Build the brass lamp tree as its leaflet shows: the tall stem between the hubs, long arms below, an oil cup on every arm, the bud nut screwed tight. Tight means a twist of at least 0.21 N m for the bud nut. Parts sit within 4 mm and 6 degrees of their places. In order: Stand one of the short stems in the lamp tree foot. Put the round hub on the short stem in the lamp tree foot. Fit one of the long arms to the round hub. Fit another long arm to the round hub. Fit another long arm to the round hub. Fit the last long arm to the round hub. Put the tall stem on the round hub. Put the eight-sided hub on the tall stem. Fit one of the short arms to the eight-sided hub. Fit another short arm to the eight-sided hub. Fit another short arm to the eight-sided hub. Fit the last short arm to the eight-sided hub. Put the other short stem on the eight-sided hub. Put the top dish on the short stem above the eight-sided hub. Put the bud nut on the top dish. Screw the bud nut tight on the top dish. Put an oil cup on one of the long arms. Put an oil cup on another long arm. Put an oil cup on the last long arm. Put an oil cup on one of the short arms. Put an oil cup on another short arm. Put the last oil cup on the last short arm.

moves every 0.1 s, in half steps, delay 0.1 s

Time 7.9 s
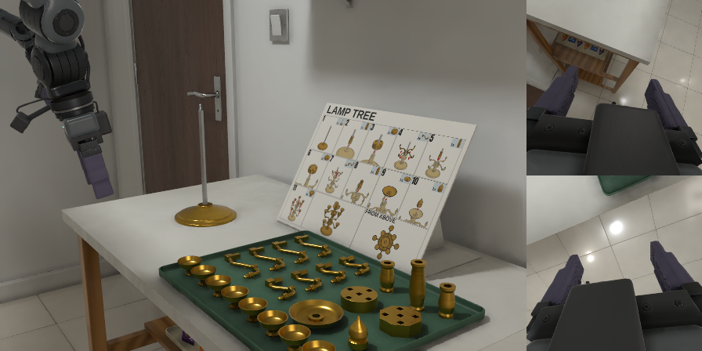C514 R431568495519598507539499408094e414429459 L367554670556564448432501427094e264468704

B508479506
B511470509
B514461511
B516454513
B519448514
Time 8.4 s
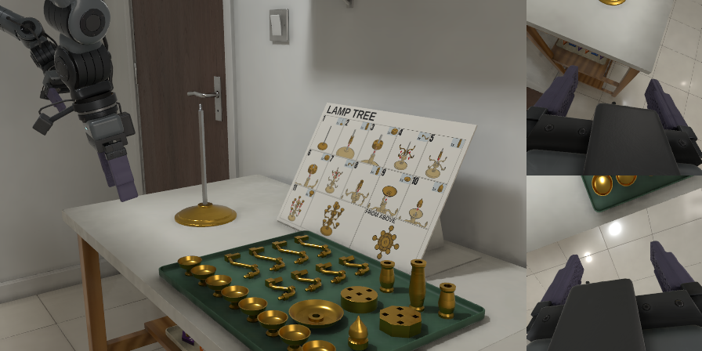C514 R447568489518598508542499409094e434429451 L377554662558564450434501425094e275468690

B521444515
B522441517
B522439518
B522438517
B522440517
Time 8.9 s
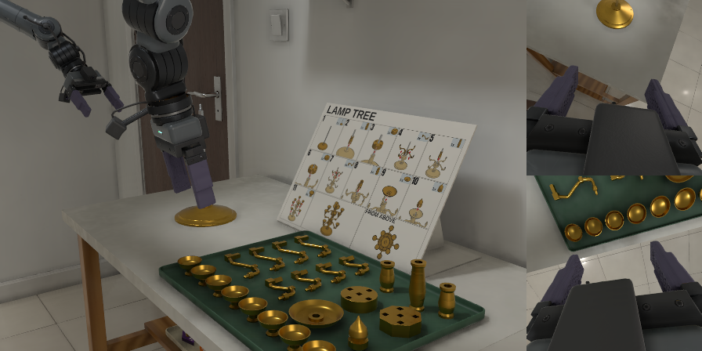C514 R477568478518598509547499412094e463429441 L397554646561564453438501421094e292468671

B521443516
B520446515
B518451514
L499500502 B515458512
B512466509
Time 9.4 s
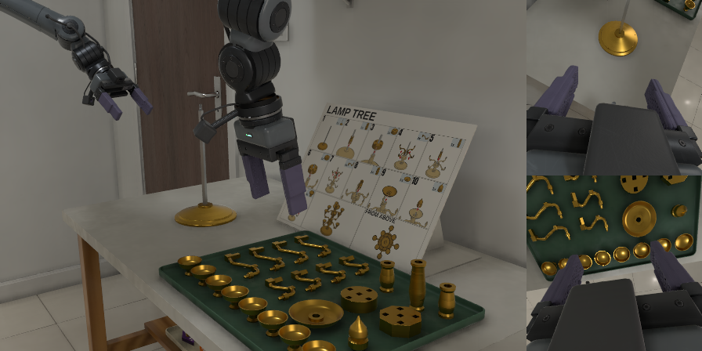C514 R510567468517598510553499415094e498429430 L420554631564564457443501418094e313468650

B509474507
B506483505
B503493502
hold
hold
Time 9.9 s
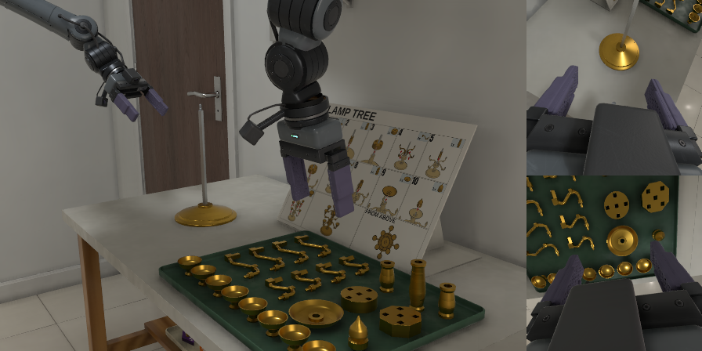C514 R523567465517598510555499416094e512429426 L430554626565564459445501416094e322468642

hold
hold
hold
hold
R502500501
R503504503501500498495
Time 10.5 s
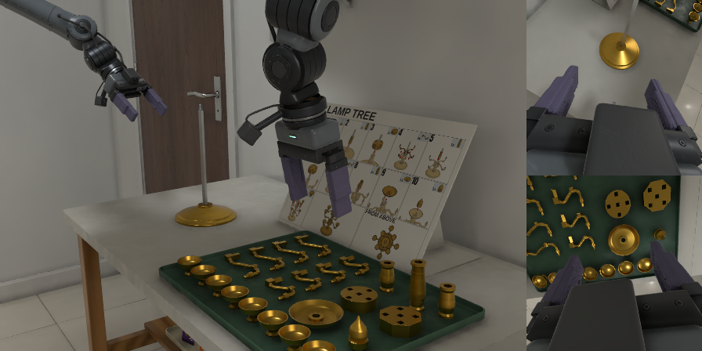C514 R523568465517598510555499416094e512429426 L429554626565564459445501416094e322468642

R512510508504500493500
R521518513507500490486
R534528519511500485500
R542536528515500479477
R545538531515500478500
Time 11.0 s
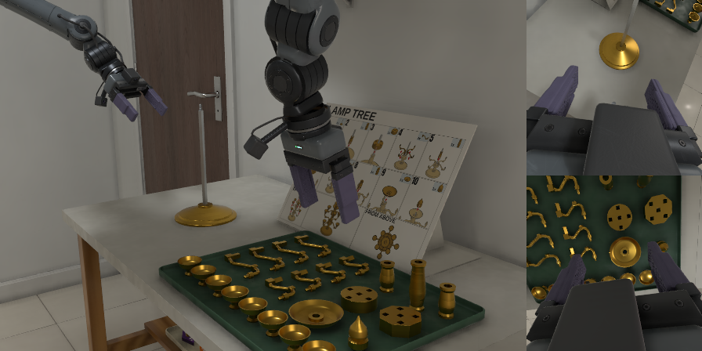C514 R528572468525596515555499416080e513435425 L429554626565564459445501416094e322468642

R547538529516500476491
R549538530516500476500
R549538532516500476492
R547538531515500478500
R542538528513500479497
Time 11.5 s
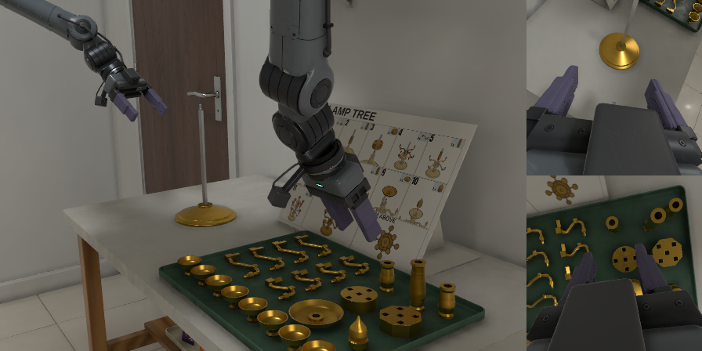C514 R542584477547583530555500416054e511458424 L429554626564564459445501416094e322468642

R537538522510500482500
R528538517508500488500
R523536513
R517534512
R515534511
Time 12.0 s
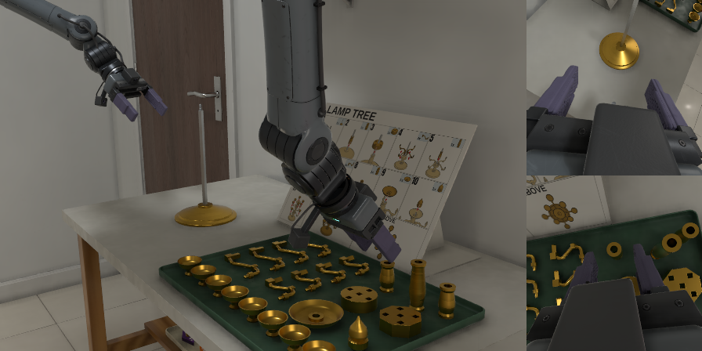C514 R551594482556575536555500416051e508473427 L429554626564564459445501416094e322468642

R512536510
R510536509
R510534507
R511526505
R507518504
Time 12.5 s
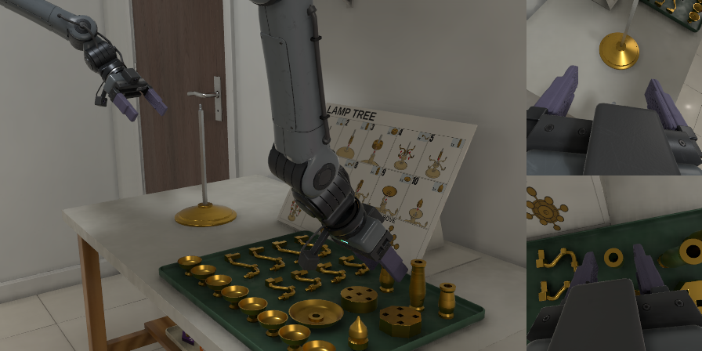C514 R554604485556575536555500416051e506483430 L429554626564564459445501416094e322468642

R504512501500500500500
hold
R500502500
hold
hold
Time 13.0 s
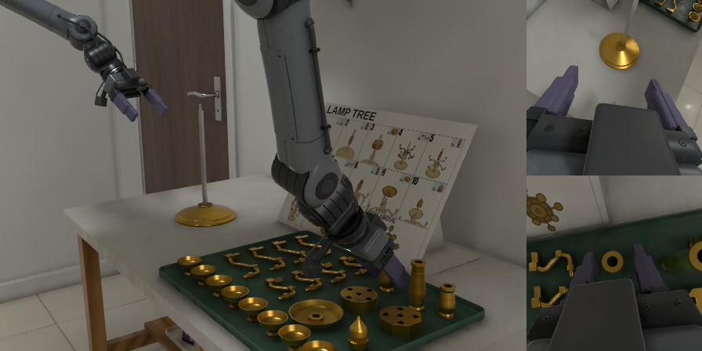C514 R555606486556575536555500416051e505484431 L429554626565564459445501416094e322468642

hold
R500500500500500500460
R500500500500500500460
R500500500500500500460
hold
R500500500500500500460
R500500500500500500467
hold
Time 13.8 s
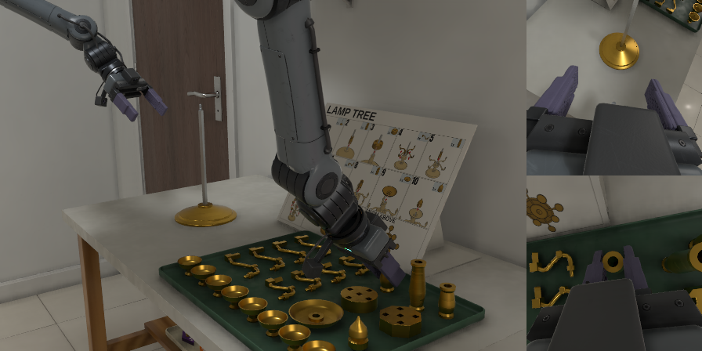C514 R555606486556575536555500416026e505484431 L429554626565564459445501416094e322468642

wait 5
R500500500
R500498500
R500488500
R501474498
R501460498
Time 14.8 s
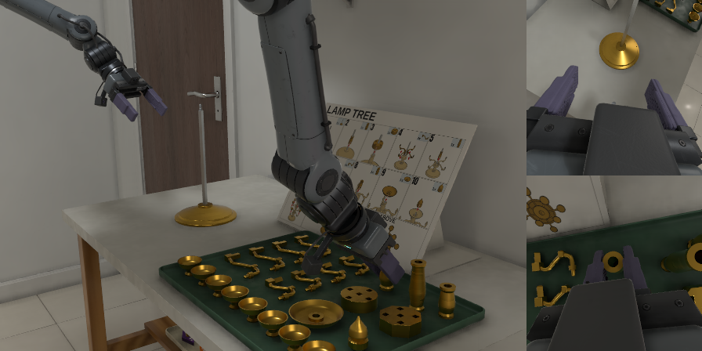C514 R555603486555575536555500416025e506482430 L429554626565564459445501416094e322468642

R500452500
R499448504
R496448507501498498500
R488452517501494498500
R479456527500492500500
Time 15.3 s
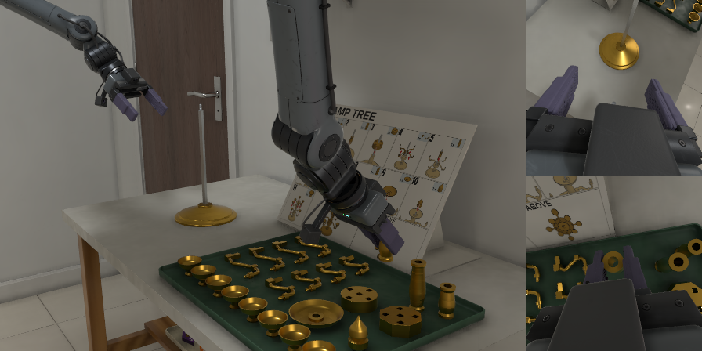C514 R554591487556575536555499417025e509472427 L429554626565564459445501416094e322468642

R467458540500490500500
R458460548500488500500
R455462551502488501500
R456462553502486501500
R458462554500486500500
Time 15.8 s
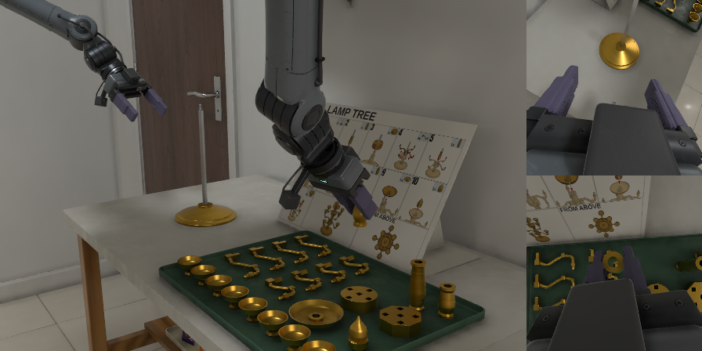C514 R544579499551575542564500423025e510464425 L429554626565564459445501416094e322468642

R456464555500486500500
R456464555500486500500
R456462555500486500500
R456462555500486500500
R454464555500486500500
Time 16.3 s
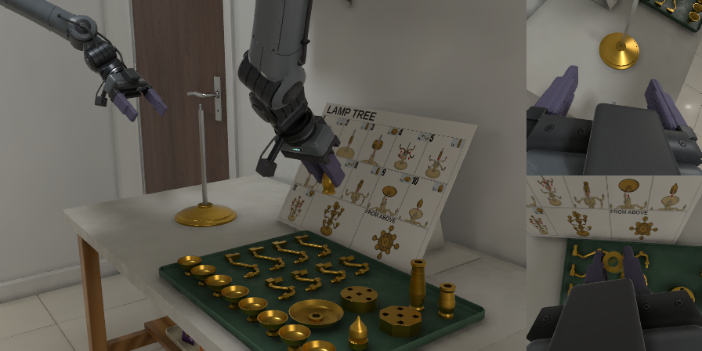C514 R530568516544575549575499433025e511463426 L429554626565564459445501416094e322468642

R454462555502486501500
R454460555502486501500
R456462555500486500500
R454464555500486500500
R454464553500486500500
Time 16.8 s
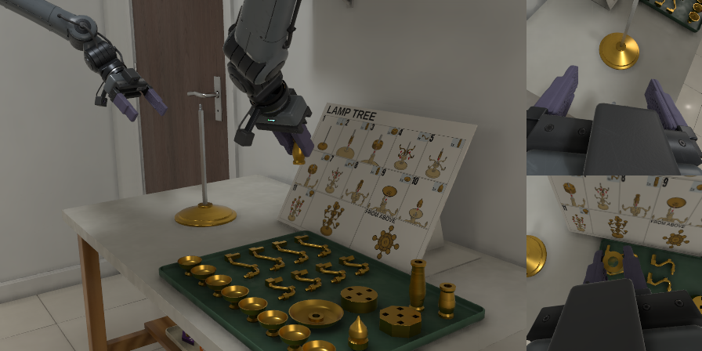C514 R519558530538575554582499443025e512465427 L429554626565564459445501416094e322468642

R454464553500486500500e507520517
R454462553500486500500
R457462551500486500500
R455464551500486500500
R454462553502486501500
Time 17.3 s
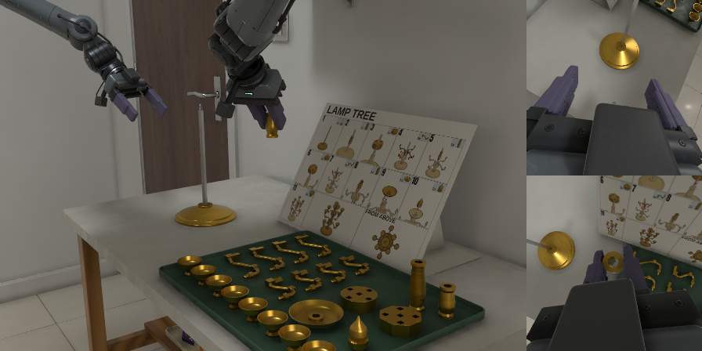C514 R505547546530575559590499456025e513474433 L429554626565564459445501416094e322468642

R454462553502486501500
R454462553499488502500
R452462554499488502500
R454466555500488500500
R454474555500490500500
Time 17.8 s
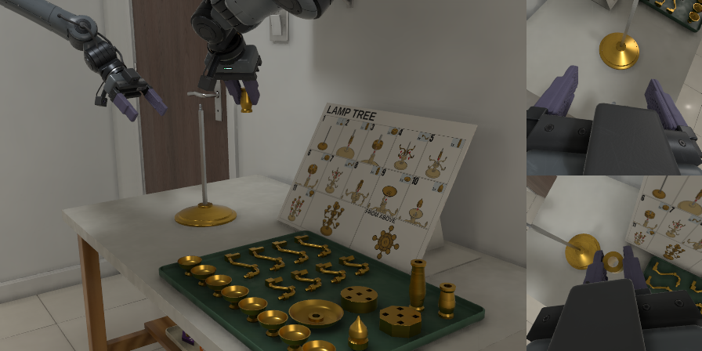C514 R493538560522575563594500466025e516484443 L429554626565564459445501416094e322468642

R455482557500492500500
R454492559e502558620
R454500559498498499500
R454502559
R452504560
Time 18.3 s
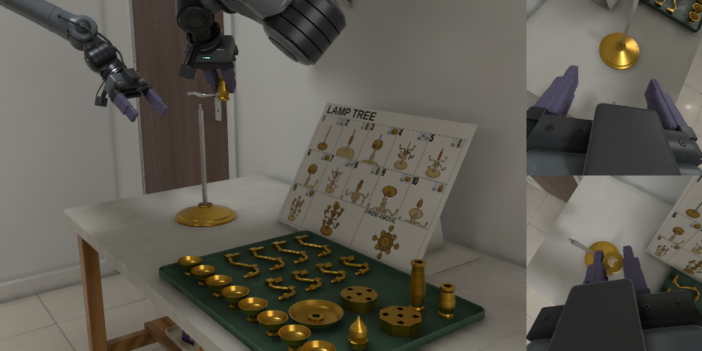C514 R481534577519574564596500471025e516500472 L429554626565564459445501416094e322469642

R452504560e448546607
R456504560
R463508551
R469512540
R477512526
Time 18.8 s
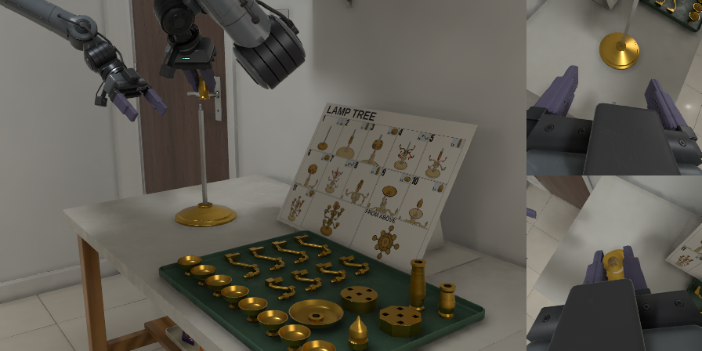C514 R469536593520575563596500471025e504511499 L429554626564564459445501416094e322468642

R490508513
R497506503
hold
R500500500
hold
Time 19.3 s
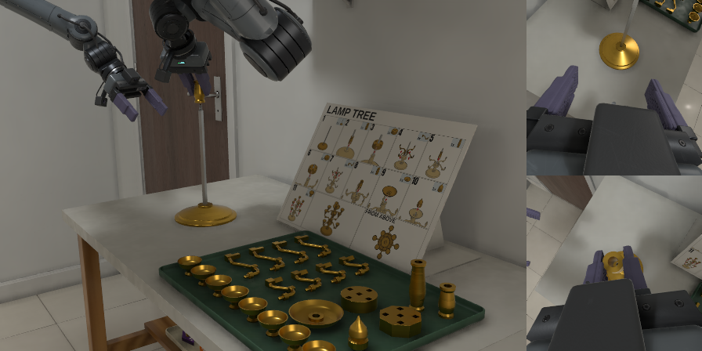C514 R466538596520575563596500471025e507508502 L429554626565564459445501416094e322468642

hold
hold
R502500501
R502502501
R502504501
R502506501
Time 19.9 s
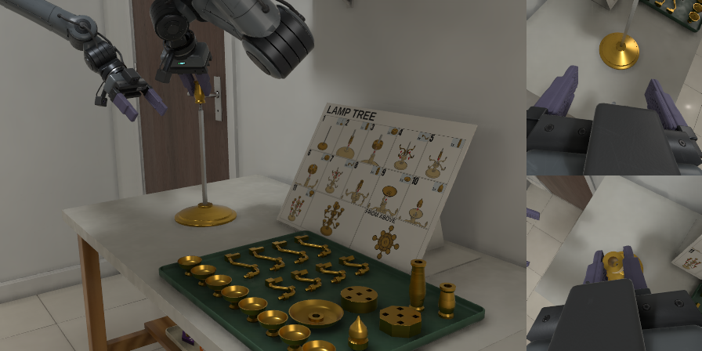C514 R467538596520575563596499471025e508507502 L429554626565564459445501416094e322468642

R500508500
R500508500
R501508498
R503508499
R500508500
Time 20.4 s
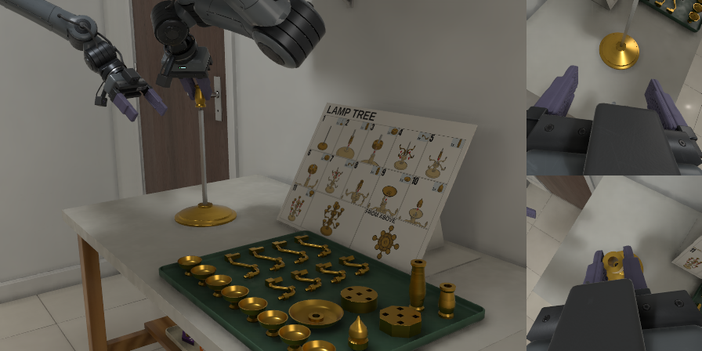C514 R467541596520575563596499471025e513502501 L429554626565564459445501416094e322468642

R500508500
R500508500
R500508500
R500510500
R500508500
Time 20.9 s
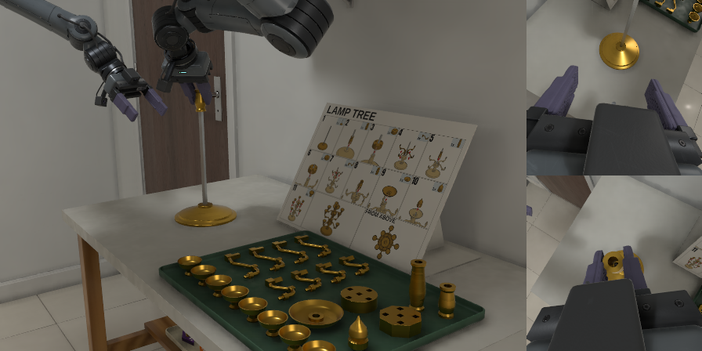C514 R467543596520575563596499471025e516498502 L429554626565564459445501416094e322468642

R500508500
R500510500
R500510500
R500510500
R500510500
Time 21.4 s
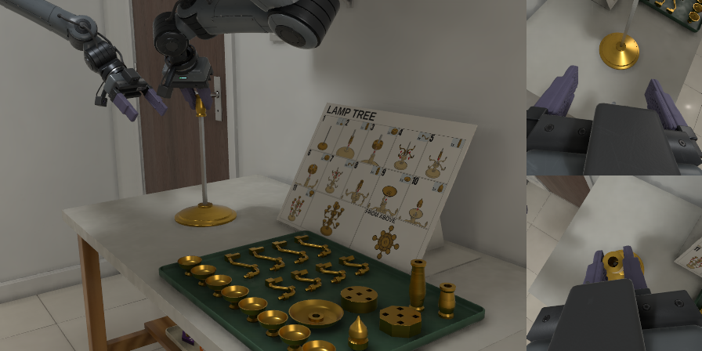C514 R467546596520575563596499471025e519495503 L429554626565564459445501416094e322468642

R500510500
R500510500
R500510500
R500512500
R500510500
